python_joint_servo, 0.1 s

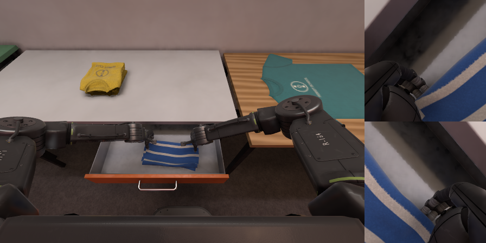R joints 74 23 -123 95 38 -53 96, 450 -61 731, -23 -3 -97, 97 10 -23, 47, tips 12 10 105, 18 69 105, 3 69 105, -11 69 102, -23 71 92. L joints 67 43 -112 98 35 -48 77, 463 170 731, -22 3 -98, -97 13 22, 47, tips 12 -9 105, 18 -69 105, 3 -69 105, -11 -69 102, -23 -71 92. Torso joints 740. Base. Head 0 54. Camera 127 1 1400, 58 0 -82, 0 -100 0
right.servo_j([1.294, 0.394, -2.142, 1.665, 0.670, -0.930, 1.674])
right.gripper.move(0.047)
right.move_thumb(0.012, 0.010, 0.105)
right.move_index(0.018, 0.069, 0.105)
right.move_middle(0.003, 0.069, 0.105)
right.move_ring(-0.011, 0.069, 0.102)
right.move_little(-0.023, 0.071, 0.092)
left.servo_j([1.162, 0.747, -1.947, 1.717, 0.612, -0.836, 1.343])
left.gripper.move(0.047)
left.move_thumb(0.012, -0.009, 0.105)
left.move_index(0.018, -0.069, 0.105)
left.move_middle(0.003, -0.069, 0.105)
left.move_ring(-0.011, -0.069, 0.102)
left.move_little(-0.023, -0.071, 0.092)
torso.move(0.740)
base.move(0.000, 0.000, 0.000)
head.move(0.002, 0.950)

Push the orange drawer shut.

right.servo_j([1.291, 0.400, -2.142, 1.670, 0.647, -0.930, 1.685])
right.move_thumb(0.013, 0.010, 0.105)
right.move_index(0.017, 0.070, 0.105)
right.move_middle(0.003, 0.069, 0.106)
left.servo_j([1.159, 0.751, -1.945, 1.719, 0.592, -0.834, 1.352])
left.move_thumb(0.013, -0.010, 0.105)
left.move_index(0.017, -0.069, 0.105)
left.move_middle(0.004, -0.068, 0.105)
left.move_ring(-0.010, -0.070, 0.102)
